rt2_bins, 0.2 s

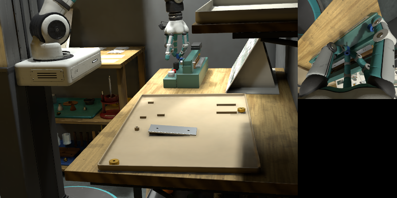R 443 438 100, 4 0 -100, 100 -1 4, 11, tips 0 -15 146, 89 -29 145, 8 10 146, -8 11 146, -94 -31 143. Base. Camera 762 -1355 438, -24 93 -29, 97 23 -6

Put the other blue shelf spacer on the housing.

0 128 128 124 128 128 128 255 128 128 128 128 128 128 128 128 128 128 128 128 128 128 128 128 128 128
